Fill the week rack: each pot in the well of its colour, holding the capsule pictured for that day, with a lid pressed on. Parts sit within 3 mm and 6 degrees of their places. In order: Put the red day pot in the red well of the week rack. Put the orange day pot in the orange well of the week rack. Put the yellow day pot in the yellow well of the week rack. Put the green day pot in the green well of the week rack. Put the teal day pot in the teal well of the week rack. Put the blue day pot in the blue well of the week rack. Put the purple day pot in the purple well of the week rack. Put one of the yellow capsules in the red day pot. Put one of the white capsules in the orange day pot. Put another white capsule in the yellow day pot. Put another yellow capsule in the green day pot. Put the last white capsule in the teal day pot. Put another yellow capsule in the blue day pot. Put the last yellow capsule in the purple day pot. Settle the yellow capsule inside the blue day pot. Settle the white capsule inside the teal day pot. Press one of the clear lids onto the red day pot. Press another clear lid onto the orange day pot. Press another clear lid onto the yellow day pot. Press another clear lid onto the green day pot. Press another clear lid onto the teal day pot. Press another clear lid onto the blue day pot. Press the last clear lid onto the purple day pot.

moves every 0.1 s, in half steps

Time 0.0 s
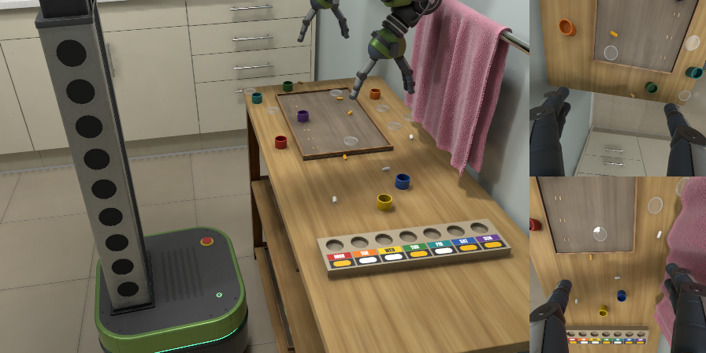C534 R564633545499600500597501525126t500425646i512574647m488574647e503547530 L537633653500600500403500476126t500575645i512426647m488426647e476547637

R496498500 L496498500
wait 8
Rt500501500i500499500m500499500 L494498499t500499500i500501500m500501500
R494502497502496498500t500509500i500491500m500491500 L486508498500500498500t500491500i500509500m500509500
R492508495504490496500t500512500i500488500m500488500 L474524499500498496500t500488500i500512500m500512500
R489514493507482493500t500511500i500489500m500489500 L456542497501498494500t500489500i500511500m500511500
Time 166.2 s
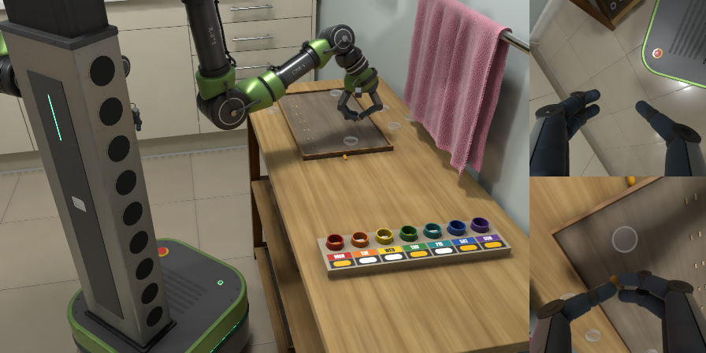C534 R556666570500600501401500514001t500490629i512509631m488507630e466633531 L380698614515594531458534416049t500534646i512467647m488467647e342614538

R513500385498554500500
R513500385498554500500
R513498385498554500500
R513498385498554500500
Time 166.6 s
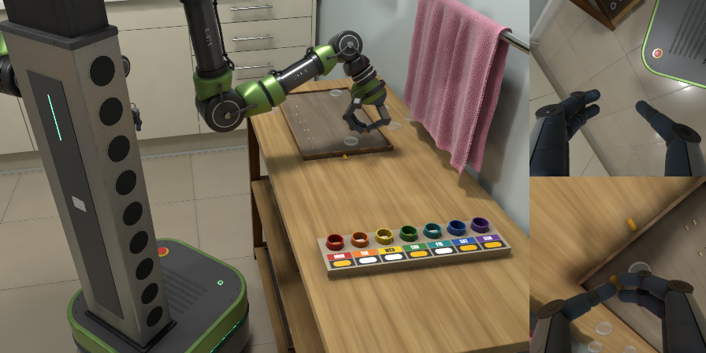C534 R558666551500600500411500545001t500490629i512509631m488507630e465633528 L380698614515594531458534416049t500534646i512467647m488467647e342614538

R513498387498554500500
R514498387498554500500
R514496387498554500500
R514496387498554500500
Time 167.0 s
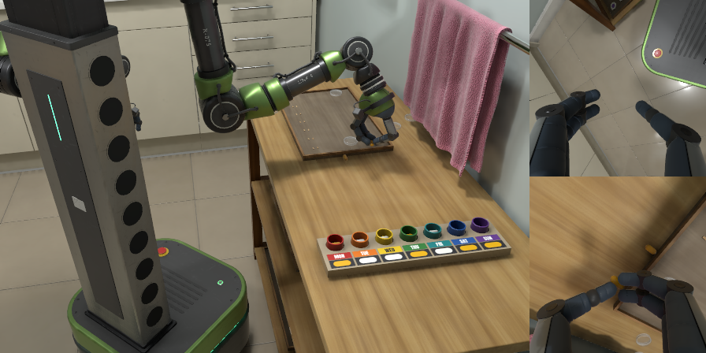C534 R560666533500600500427500568001t500490629i512509631m488507630e466633528 L380698614515594531458534416049t500534646i512467647m488467647e342614538

R516496387498552500500
R516498387500552500500
R517496385500554500500i500498499
R519498384498554500500
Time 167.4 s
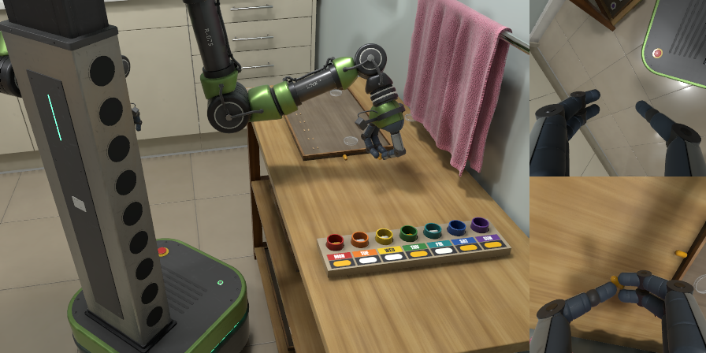C534 R563666516500600500449500586001t500490629i512509631m488507630e470633527 L380698614515594531458534416049t500534646i512467647m488467647e342614538

R519498384498554500500
R523498382498554502500
R524498380498554500500
R528498377498554500500
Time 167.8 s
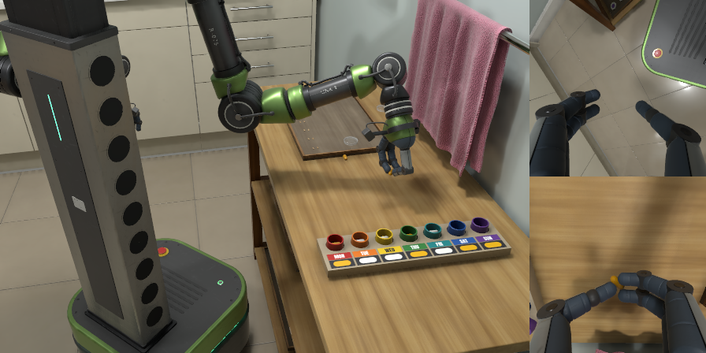C534 R566666500500600500471500596001t500490629i512509631m488507630e478631524 L380698614515594531458535416049t500534646i512467647m488467647e342614538

R533498374498554500500
R543496371498554500500
R556496369500552500500
R572496372500550500500
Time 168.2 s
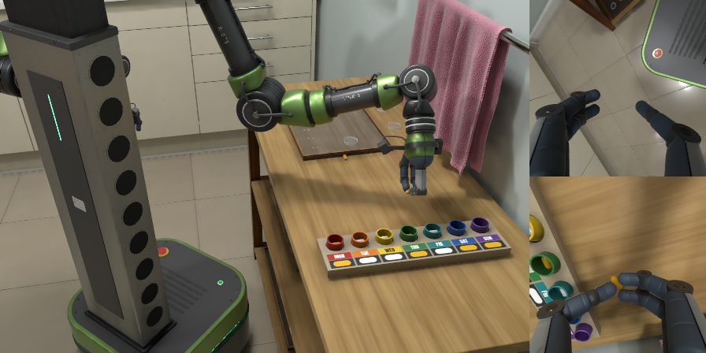C534 R574666479500600500503500600001t500490629i512509631m488507630e490628518 L380698614515594531458535416049t500534646i512467647m488467647e342614538

R583496378498548500500
R587494393498542500500
R584494408498534500500
R570494432498526500500
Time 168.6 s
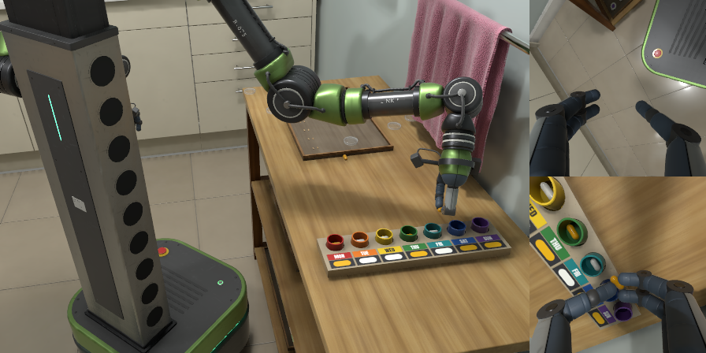C534 R585666464499600500522500597001t500490629i512509631m488507630e508617509 L380698613515594531458535416049t500534646i512467647m488467647e342614538

R552496452498518498500
R533496473
hold
hold
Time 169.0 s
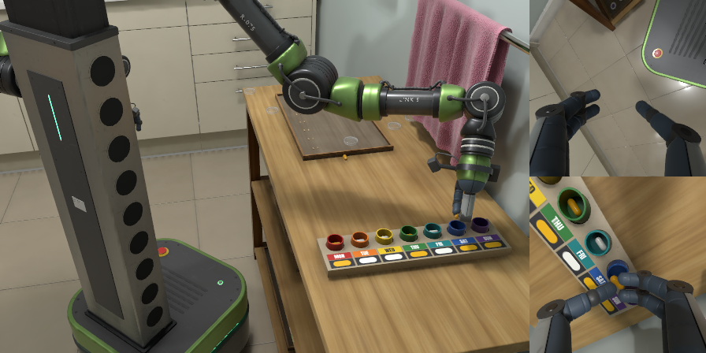C534 R592665458500600500530501595001t500490629i512509631m488507630e516610504 L380698614515594531458535416049t500534646i512467647m488467647e342614538

hold
R498498500
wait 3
R498498502
hold
hold
R497508504
R497518504
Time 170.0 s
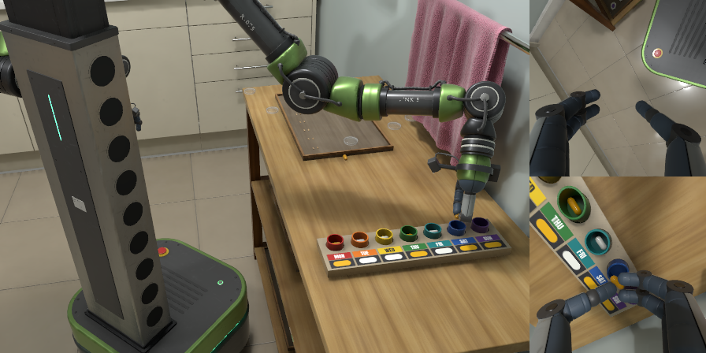C534 R592666457500600499530501595001t500490629i512509631m488507630e516610504 L380698614515594531458535416049t500534646i512467647m488467647e342614538

R497524504
R497522504
R500514502
R500508502
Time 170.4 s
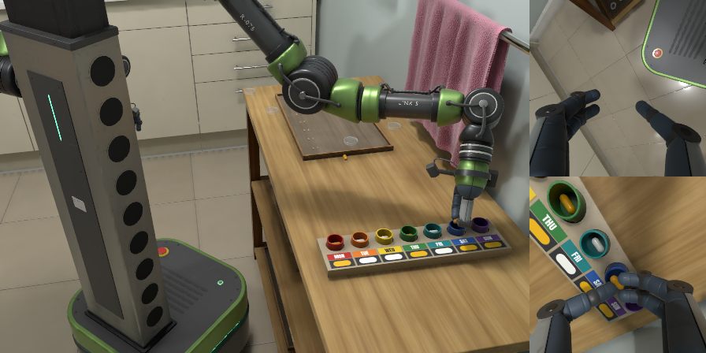C534 R592669458500600499530501595001t500490629i512509631m488507630e516610505 L380698614515594531458535416049t500534646i512467647m488467647e342614538

hold
hold
Ri500499500
Rt500499500i500501500m500501500
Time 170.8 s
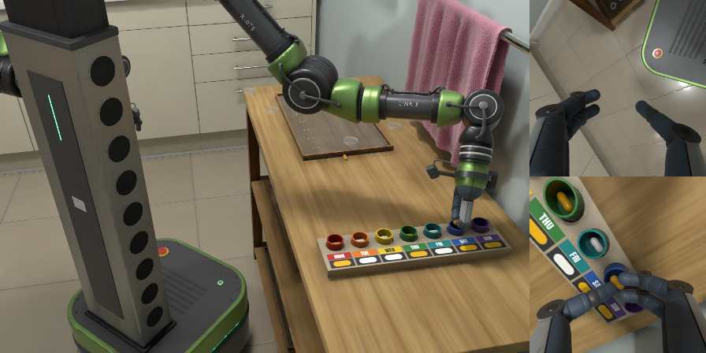C534 R592670458500600499530501595001t500490629i512509631m488507630e516610505 L380698614515594531458535416049t500534646i512467647m488467647e342614538

Rt500497500i500502500m500503500
Ri500503500
Ri500502500
Rm500502500
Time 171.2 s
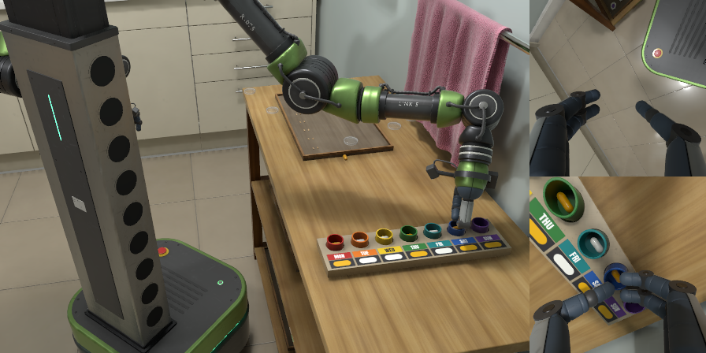C534 R592670458500600499530501595006t500487629i512511631m488510630e516610505 L380698614515594531458535416049t500534646i512467647m488467647e342614538

R498496500t500500501
R498492500t500496501i500504500m500506501
R498486500t500494501i500506500m500507501
R498480500i500506499
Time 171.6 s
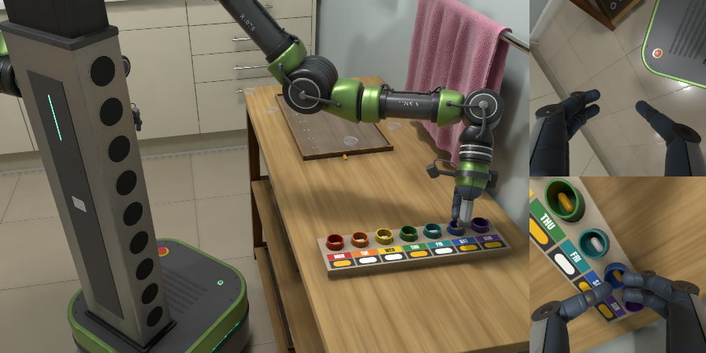C534 R592669458500600499530501595013t500484630i512515631m488515631e516610504 L380698614515594531458535416049t500534646i512467647m488467647e342614538

R498482502t500497500
hold
hold
hold
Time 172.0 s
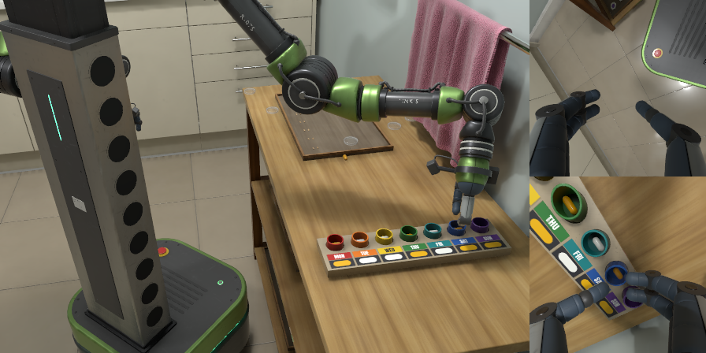C534 R592667458500600499530501595020t500481630i512518630m488517631e516610505 L380698614515594531458535416049t500534646i512467647m488467647e342614538

R498498500
hold
Rm500499499
R496498501498504498500t500503499i500498500m500498499
R493496503497506491500t500502500m500499500
R489496506494512485500t500503498i500498499m500498499
R484494510491518480500t500500501i500499500m500499500
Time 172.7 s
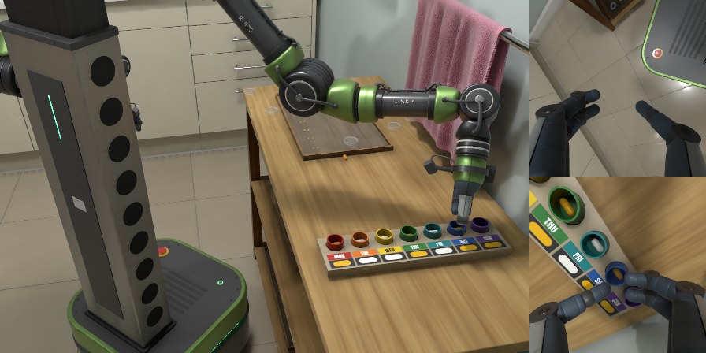C534 R592667458505600498534501594015t500484629i512516630m488516630e515612505 L380698613515594531458534416049t500534646i512467647m488467647e342614538

R478496513491528478500t500500501
R473496518494538477500t500499501m500500501
R470496519496544477500
R468498523498548477500
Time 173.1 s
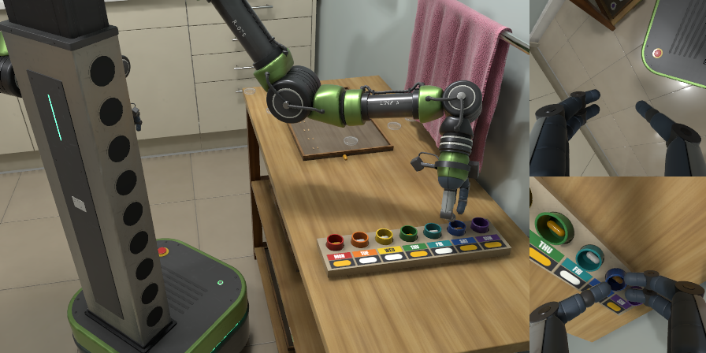C534 R588666461515598492551499586016t500483630i512516630m488516631e508617508 L380698614515594531458535416049t500534646i512467647m488467647e342614538

R466498523500548476500
R466498523502548474500
R466498523502548474500
R466496525505548472500
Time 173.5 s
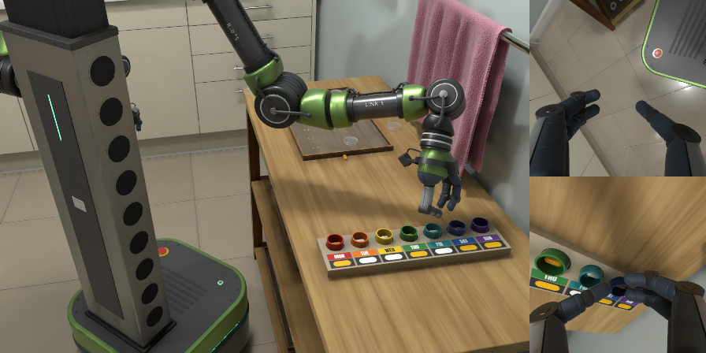C534 R584666464525596488568492573016t500483630i512516630m488516631e501622511 L380698614515594531458535416049t500534646i512467647m488467647e342614538

R468494525505548472500
R467494527507546471500
R469494527509546471500
R469494529509544469500
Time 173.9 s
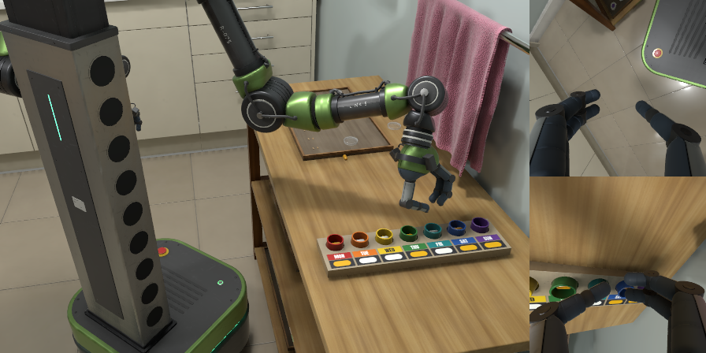C534 R579666468537591482583476551016t500483630i512516630m488516631e494626514 L380698614515594531458535416049t500534646i512467647m488467647e342614538

R471492530511542467500
R472492532511542467500
R472492532514540466500
R472494532516540466500
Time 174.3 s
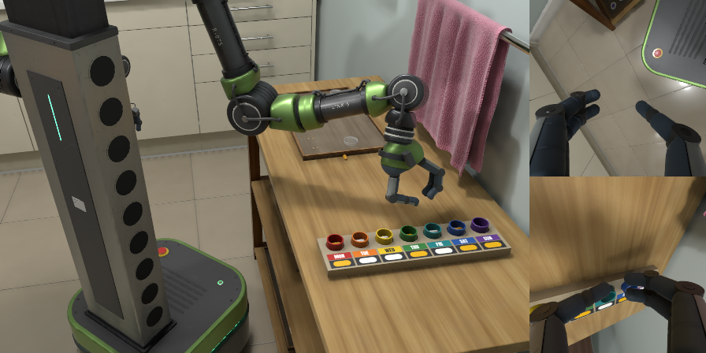C534 R576665473548585478586459530016t500483630i512516630m488516631e485629516 L380698614515594531458535416049t500534646i512467647m488467647e342614538

R474494532520538467500
R474492534521538469500
R476490535525538472500
R476490537527538474500
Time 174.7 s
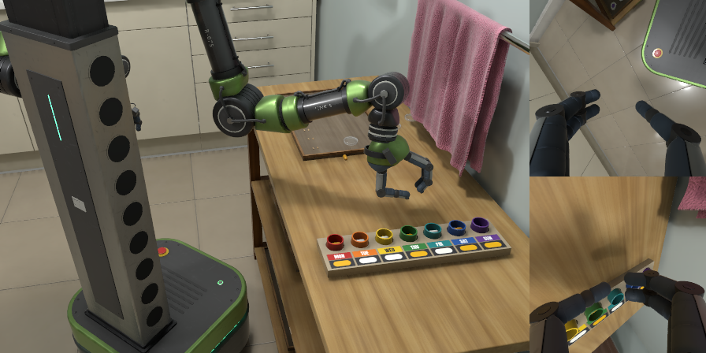C534 R573664477556579477583445511016t500483630i512516630m488516631e477631519 L380698614515594531458535416049t500534646i512467647m488467647e341614538

R476492537530538479500
R478494537532538481500
R478496537535538485500
R477498539537540486500
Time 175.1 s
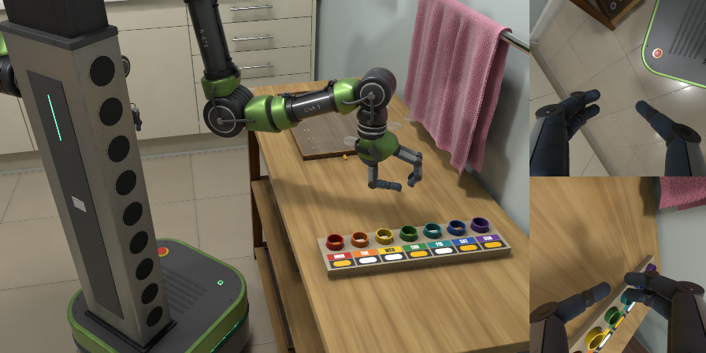C534 R569663483560577477575436481016t500483630i512516630m488516631e471633521 L380698614515594531458535416049t500534646i512467647m488467647e342614538

R477500539536540488500
R479500539536538488500
R479502539536538488500
R479502539538538488500
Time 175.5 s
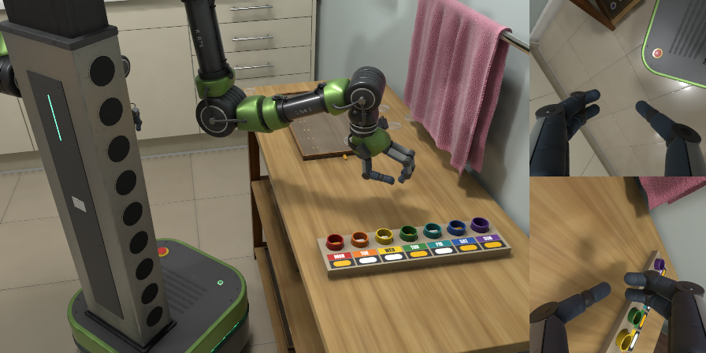C534 R566663488560577479566437458016t500483630i512516630m488516631e467633522 L380698614515594531458535416049t500534646i512467647m488467647e342614538

R479504539537538494500
R480506537539536498500
R482506538538536500500
R482506538538538502500
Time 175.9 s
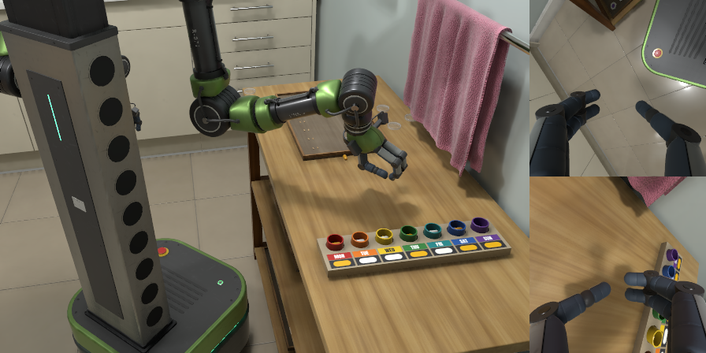C534 R563664495558580483552448432016t500483630i512516630m488516631e463633523 L380698614515594531458535416049t500534646i512467647m488467647e342614538

R484506538538538506500
R484504538537538510500
R484504536534538514500
R484506536534538518500
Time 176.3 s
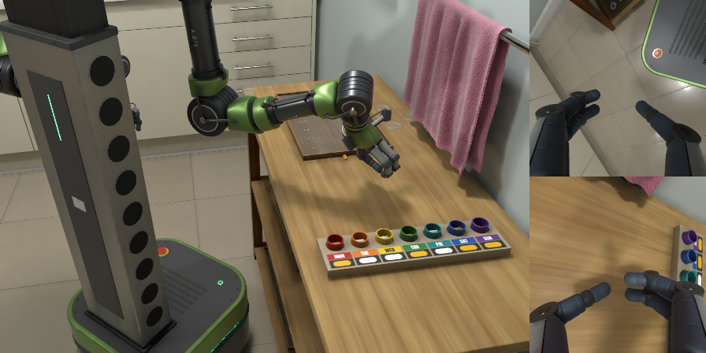C534 R561665501551585488538465414016t500483630i512516630m488516631e462634524 L380698614515594531458535416049t500534646i512467647m488467647e342614538

R484506536533538520500
R486506536531540521500
R486504536529540521500
R486502538527542521500
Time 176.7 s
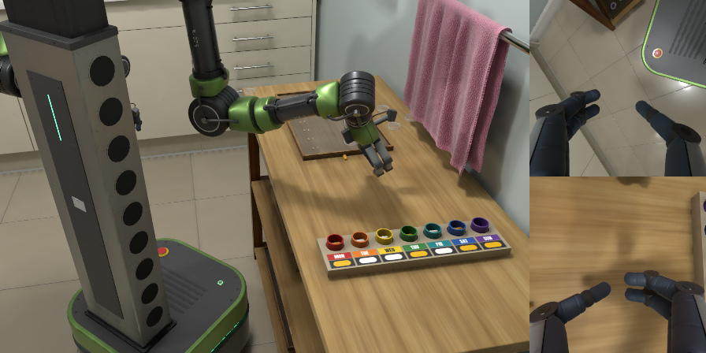C534 R558666506539592492521483404016t500483630i512516630m488516631e462633524 L380698614515594531458535416049t500534646i512467647m488467647e342614538

R484500538525544520500
R483498540525544520500
R483500540523546520500
R484500538521546522500
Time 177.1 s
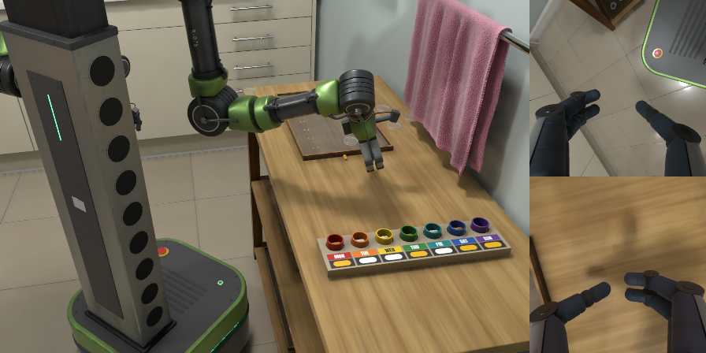C534 R556666512527596497499497400016t500483630i512516630m488516631e462634524 L380698614515594531458535416049t500534646i512467647m488467647e342614538

R482502538517548521500
R481504540515548523500
R481504541513548522500
R483506542513548522500
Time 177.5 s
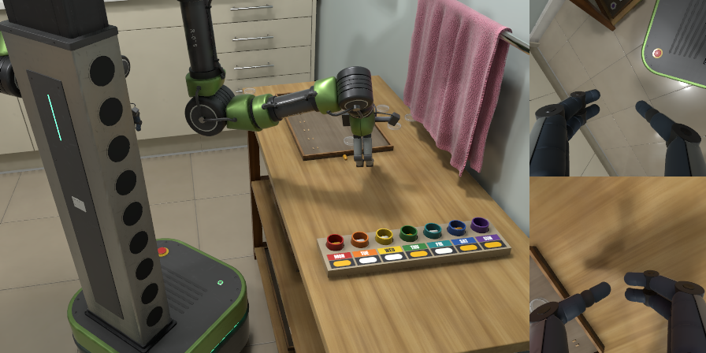C534 R553667517516599498477502403016t500483630i512516630m488516631e460634525 L380698614515594531458535416049t500534646i512467647m488467647e342614538

R483506542509550520500
R481508541507550519500
R481508541505550519500
R481510541503552517500
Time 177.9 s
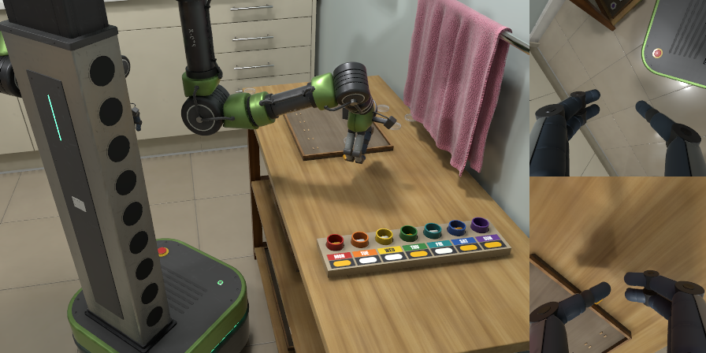C534 R550668524505600500452502412016t500483630i512516630m488516631e457634526 L380698614515594531458535416049t500534646i512467647m488467647e342614538

R481510543502552511500
R481512543501554506500
R478512545502554502500
R481512543500554500500
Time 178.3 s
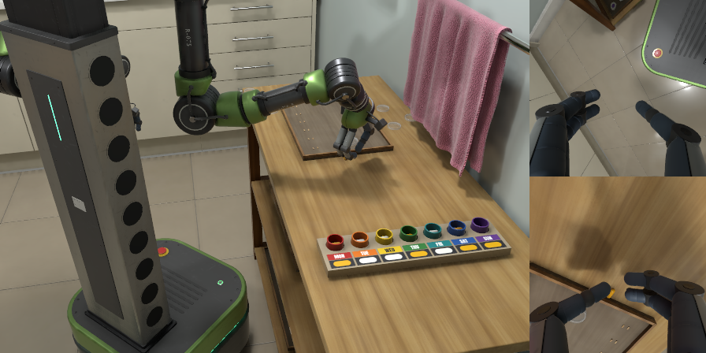C534 R547670531499600500427500431016t500483630i512516630m488516631e452633526 L380698614515594531458535416049t500534646i512467647m488467647e342614538

R481510541500550498500
R484508536500544498500
R487506528500534498500
R489504520500526498500
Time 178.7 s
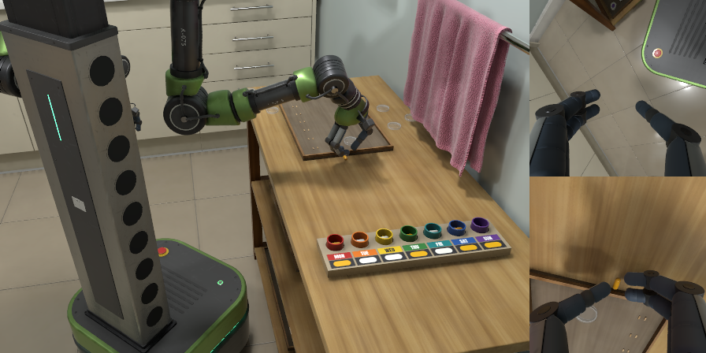C534 R545672536500600500414500450016t500483630i512516630m488516631e446633525 L379698614515594531458535416049t500534646i512467647m488467647e342614538

R494504513
hold
hold
R498500502
hold
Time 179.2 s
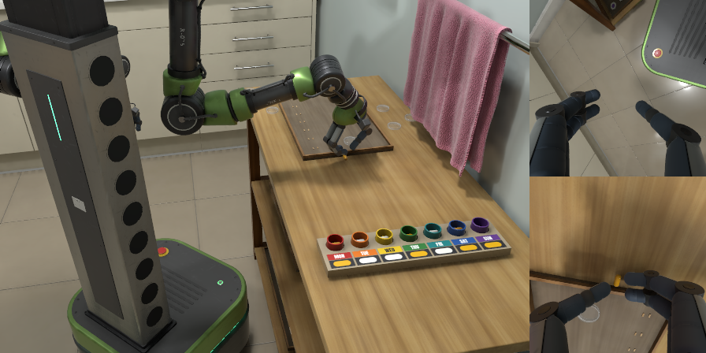C534 R544672537501600500411501454016t500483630i512516630m488516631e444633525 L379698614515594531458535416049t500534646i512467647m488467647e342614538

hold
R500514498
R500528498500498502500
R500538498
R500538498
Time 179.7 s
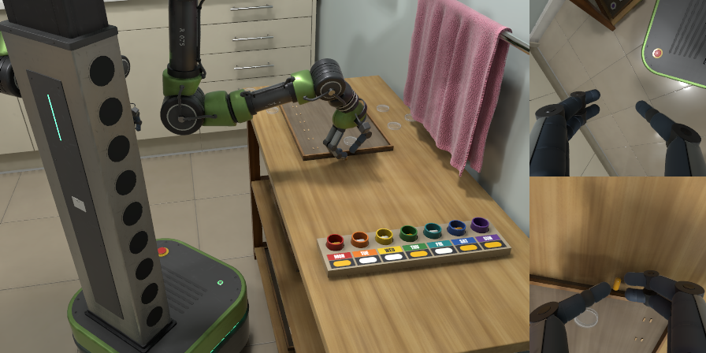C534 R544675537500600500412500453016t500483630i512516630m488516631e444633525 L379698614515594531458535416049t500534646i512467647m488467647e342614538

R500532500500498500500
R500522500
hold
hold
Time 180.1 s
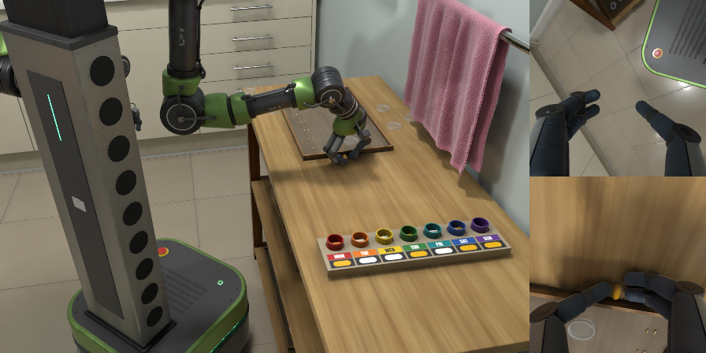C534 R544679537500600500412500453016t500483630i512516630m488516631e443632525 L380698614515594531458535416049t500534646i512467647m488467647e342614538

hold
Rt500504500i500496500m500495499
Rt500505500
R498502500i500495500m500495500
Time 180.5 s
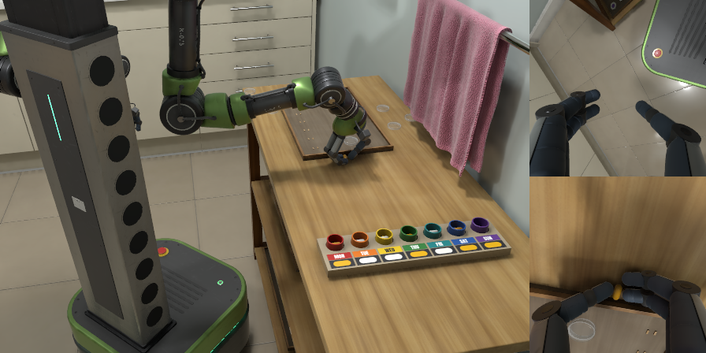C534 R544679537500600500412500453010t500486629i512514630m488512630e443632525 L379698614515594531458535416049t500534646i512467647m488467647e342614538

Rt500505500i500495500m500495500
Rt500504500i500495500m500495500
Rt500504500i500495500m500495500
Rt500499501i500495501m500501500
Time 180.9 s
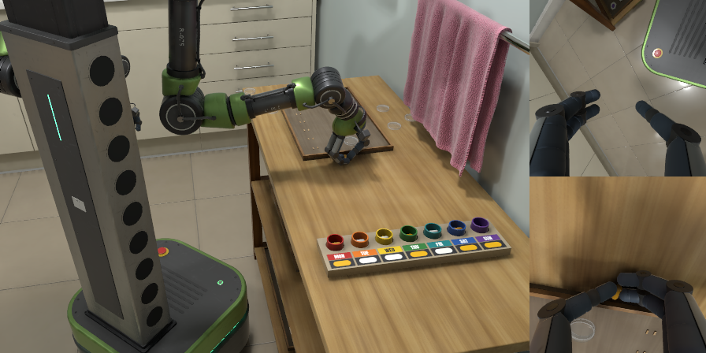C534 R544679537500600500412500453001t500490629i512508630m488509631e443632525 L379698614515594531458535416049t500534646i512467647m488467647e342614538

R500500500t500500501i500501500m500499499
R500498500t500501499i500500499m500498498
R500492500i500501499
R500486500t500502499m500497499
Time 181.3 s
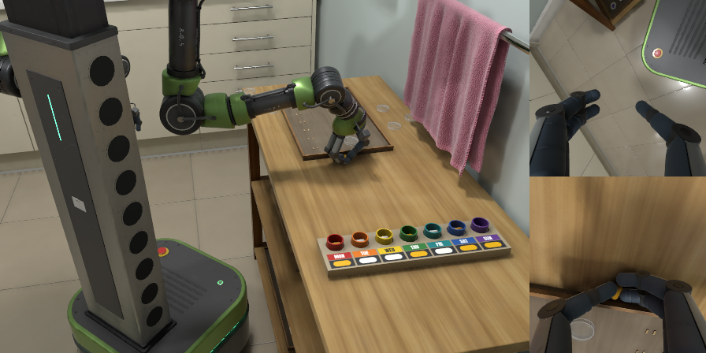C534 R544679537500600500412500453001t500490629i512507630m488509631e443632525 L380698614515594531458535416049t500534646i512467647m488467647e342614538

R500478498500498500500
R500474498500496500500
R501474496500488500500
R503474494500482500500
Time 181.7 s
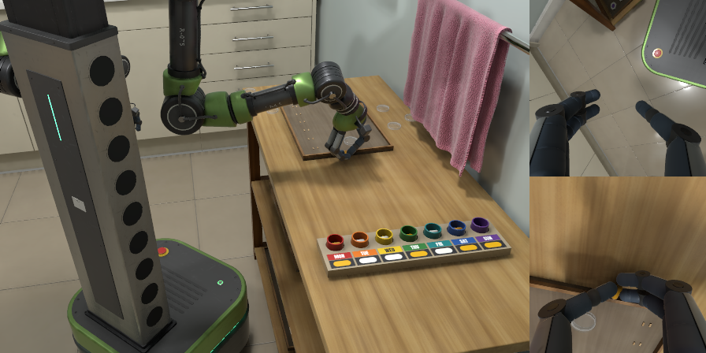C534 R544675537500600500413500450000t500491629i512507630m488509631e444633525 L379698614515594531458535416049t500534646i512467647m488467647e342614538

R506476489500472500500
R507476481500464500500
R508476475501456496500
R511476469501450494500
